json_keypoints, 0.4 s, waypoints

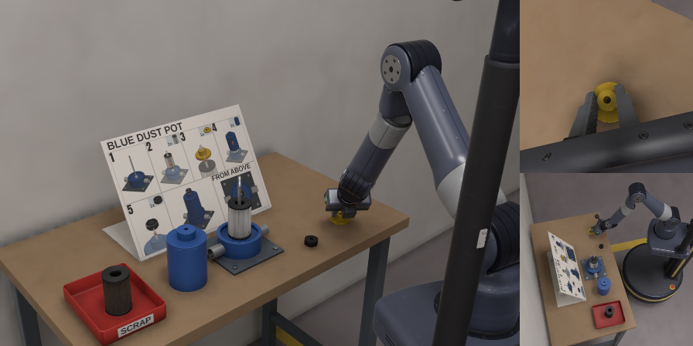R 595 40 25, 63 -15 -76, -23 -97 0, 24. Camera -720 712 866, 85 -28 -45, -31 -95 2
{"arm": {"points": [519.2, 58.1, 117.0, 599.6, 61.7, 25.3, 589.4, 18.6, 25.4]}}

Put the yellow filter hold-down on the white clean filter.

{"arm": {"points": [519.2, 59.7, 136.2, 596.9, 51.5, 44.5, 592.2, 32.0, 44.5]}}
